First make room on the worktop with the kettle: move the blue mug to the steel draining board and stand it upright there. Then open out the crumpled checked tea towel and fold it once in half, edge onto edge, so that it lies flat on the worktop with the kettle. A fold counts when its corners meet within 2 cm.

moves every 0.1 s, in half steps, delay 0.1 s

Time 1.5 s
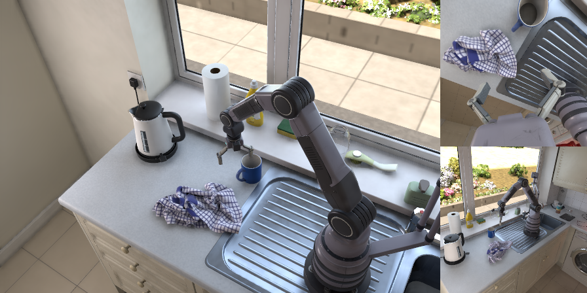C546 R499760485499600500598501522092

hold
R505508511497504500500
R511520525493508500500
R520534544487514501500
R528548561484520501500
R531556571481522499500
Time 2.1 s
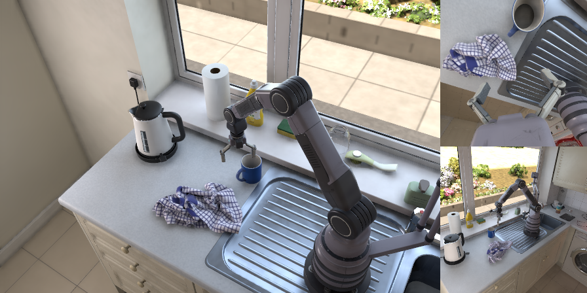C546 R502766492499600493599502514092

R533558575480522498500
R534556573481524499500
R532554569481522499500
R524546559484518498500
R519534543490514497500
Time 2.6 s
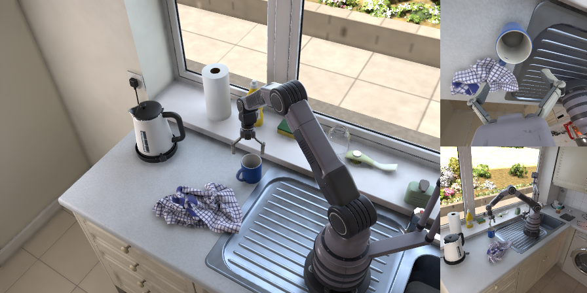C546 R510781511497597475600501493092

R511520525494508498500
R505508511
hold
R500500500500500500500
hold
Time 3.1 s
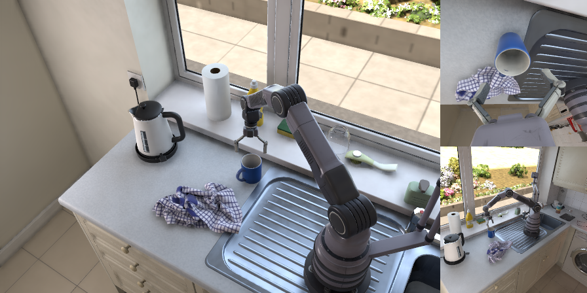C546 R512785516496596471599500488092

hold
R500516497
R499538494
R500556493
R501564496
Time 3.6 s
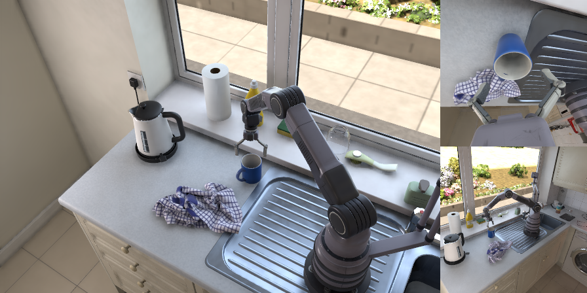C546 R512790515496596471599500488092

R501562498
R500554500
R500536500
R500514500
hold
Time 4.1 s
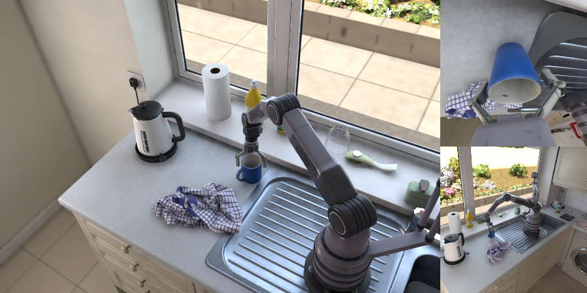C546 R513803515496596471599500488092

R500500500500500500471
hold
hold
hold
hold
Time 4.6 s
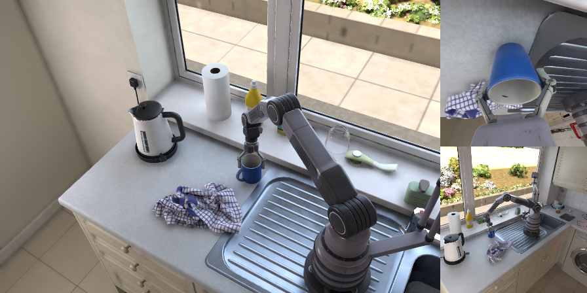C546 R513803515496596471599500488078

hold
hold
hold
R504478498
R514458490500498500500
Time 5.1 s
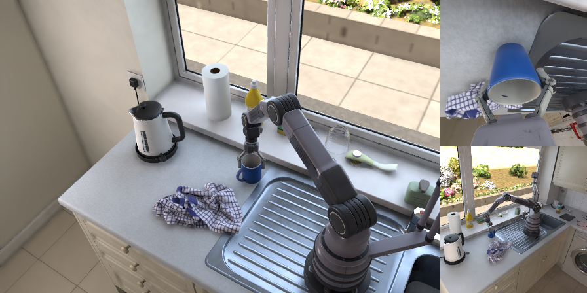C546 R513803515496596471599500488078

R538452478500494500500
R563460464500492500500
R580474454500490500500
R588490449500488500500
R589498448498488499500
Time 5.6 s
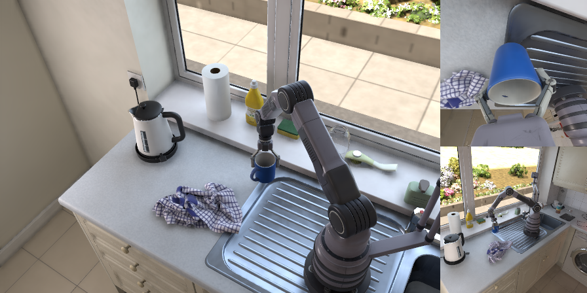C546 R527794506498596471600500494078

R590500446498488499500
R590502446500488500500
R590502446500488500500
R590502446498488499500
R589504448498488499500
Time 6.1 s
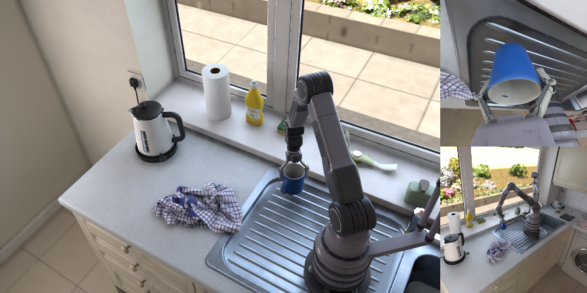C546 R552795491502596471600500506078

R589506448500488500500
R590506446500486500500
R589510448500486500500
R588514449498488499500
R580524454498490499500
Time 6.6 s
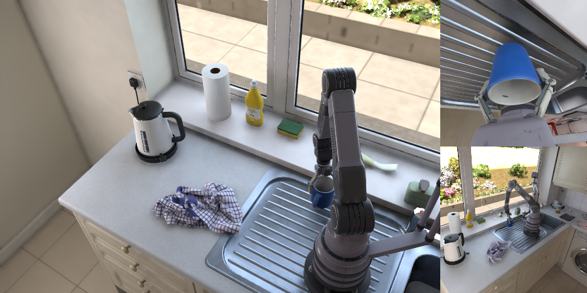C546 R577797477505596472598500518078

R565534463500492500500
R541538477
R518536488
R506522499
hold
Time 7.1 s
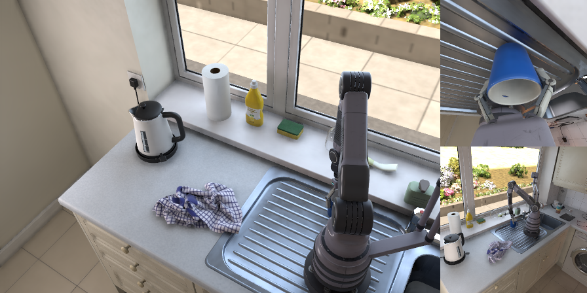C546 R589806470506596472597500522078

hold
R502502501500500500514
R502500501
hold
hold
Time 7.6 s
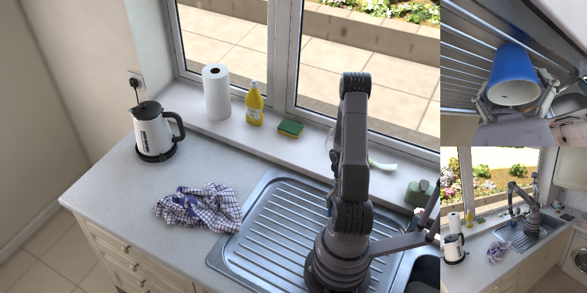C546 R589806470506596472597500522087

hold
hold
hold
hold
R500476500
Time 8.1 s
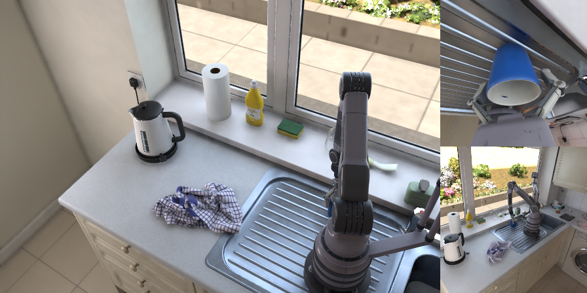C546 R589806470506596472597500522092

R499452504
R500434524
R493428544500496500490
R457444536499486502500
R418466518498478503481
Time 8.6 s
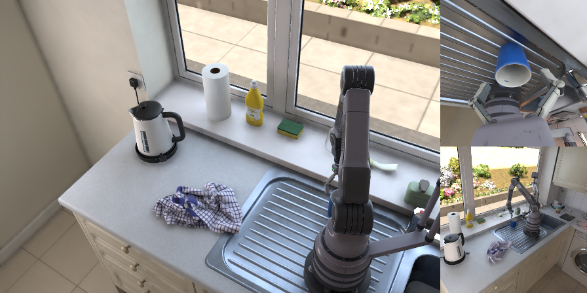C546 R587791476507596472597500525088

R401478508498474503500
R396482502499472504486
R394486498501470506500
R394490494501470506487
R398496489500468507500
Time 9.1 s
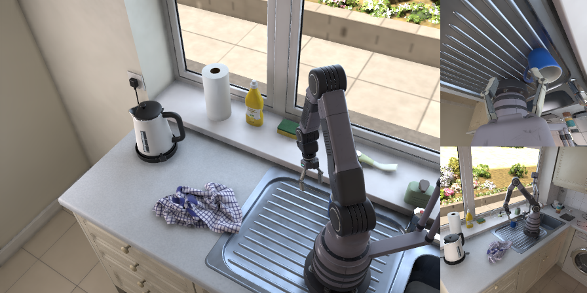C546 R560786477511596474587504549062

R401502484503466510491
R406508480506466509500
R414512476507466507494
R420516475507466507500
R421516473507466507494
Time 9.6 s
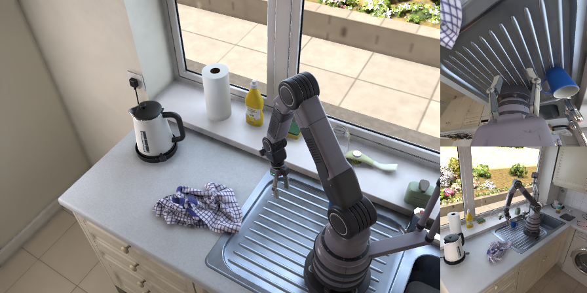C546 R535787472512598481567506574046

R421514473505464506500
R423514474505464506494
R423516474507466505500
R421516473507466505494
R424514476508466503500
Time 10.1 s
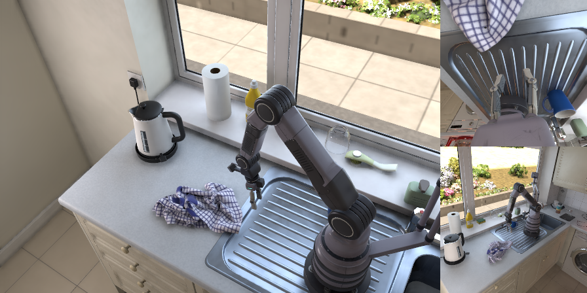C546 R513791464512599491539504592036

R430512477508468503496
R444510482505476503500
R460508487503484502500
R480504493
R494500498500498500500
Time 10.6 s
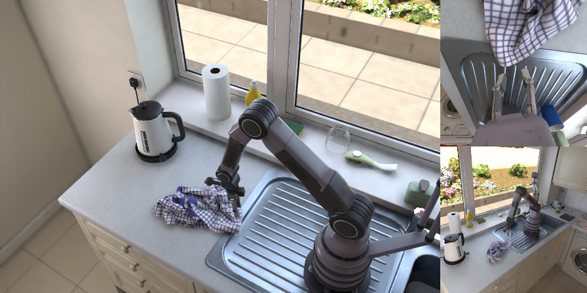C546 R498794459511599499516499599029

R500500500
hold
R500504500
R500524500
R498548499
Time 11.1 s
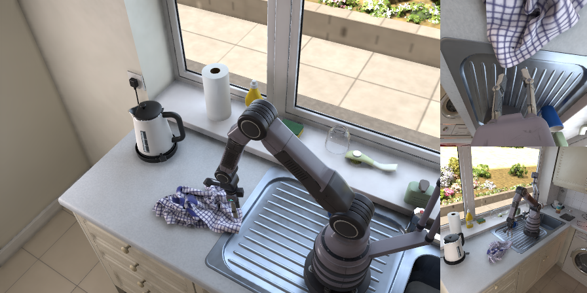C546 R497795459511599499516499599029

R497566498499500502500
R497574498
R498566499
R500550500500500500490
R497526500
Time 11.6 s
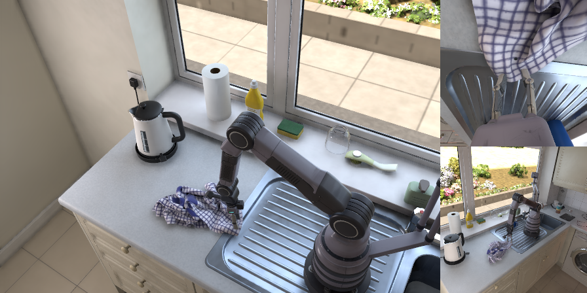C546 R497812459510599498516500599029

R497506500500500500482
R500500500
R503500500500500500493
R500500500500500500495
hold
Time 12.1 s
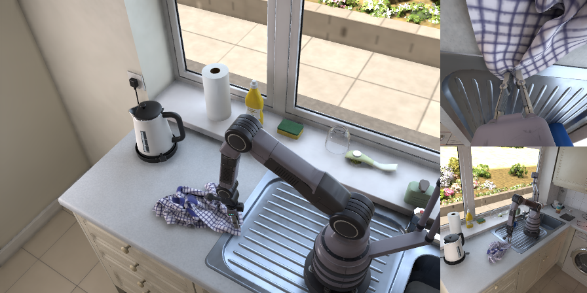C546 R497814459510599498516500599004

R500502500
hold
hold
hold
hold
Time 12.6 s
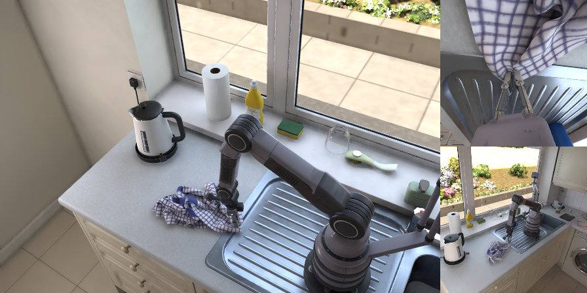C546 R497814459510599498516500599002

R502478501502500501500
R504450501503502502500
R506422502503506502500
R508404503503506502500
R510396503503506502500
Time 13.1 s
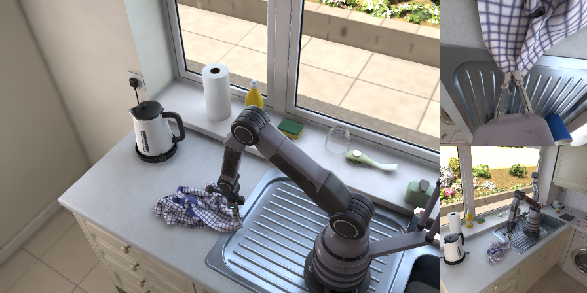C546 R498801459509600500519498598002

R513394502503508502500
R518394503506508502500
R521394505506506502500
R527394507503506502500
R531396508503508502500
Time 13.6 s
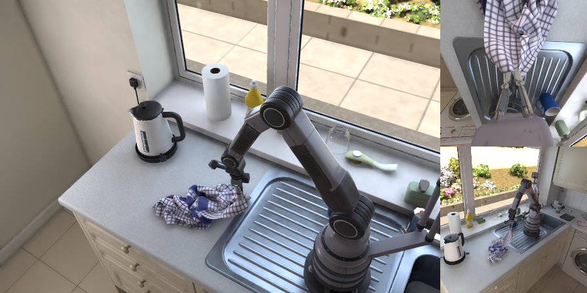C546 R502772460506600504525495597002

R536398508504508501500
R539400508504506501500
R542402510503506502500
R544400511505508503500
R545402510506508502500
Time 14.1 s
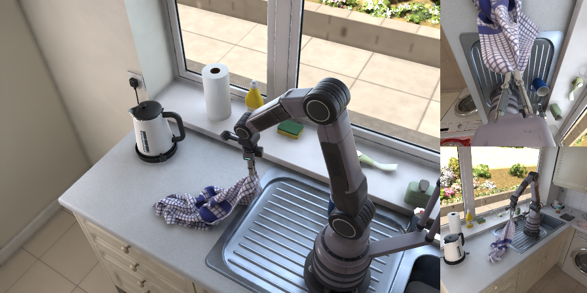C546 R513744462504600507532492595002

R546404511504508501500
R548404512503508502500
R551404511503506502500
R552406513503506502500
R554408514505508503500
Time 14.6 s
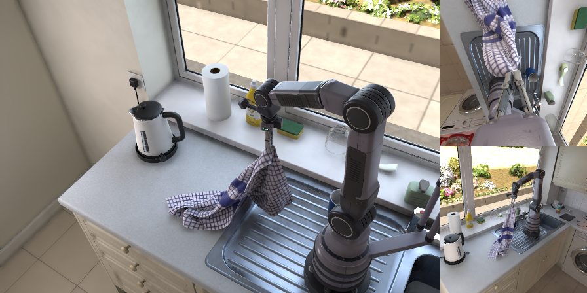C546 R526718465502599511538490592002

R555408512505508503500
R557408513503506502500
R557410513503506502500
R557410513503508502500
R555408512503508502500
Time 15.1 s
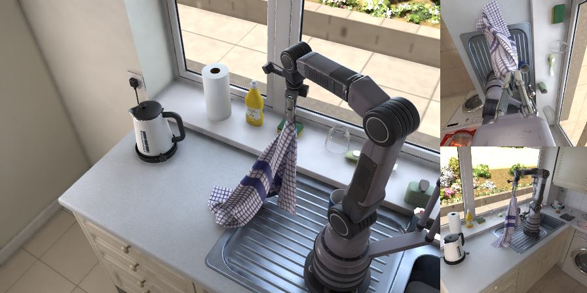C546 R541692469499599514544488589002

R555408512505508503500
R555408512505506503500
R555408512503506502500
R554410514503508502500
R550418513505508503500
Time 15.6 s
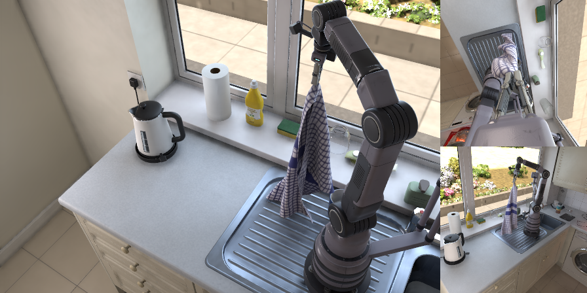C546 R557667472497598518550486585002

R537436509
R527454507502504501500
R515476503
hold
hold
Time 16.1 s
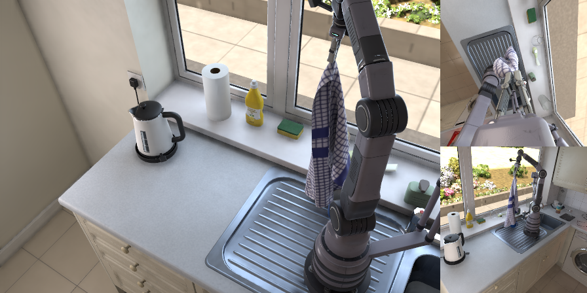C546 R564654474495598520554485583002

R500500500500486497500
R500500500502470494500
R499500502501456491500
R500498500504442488500
R500500500503428485500
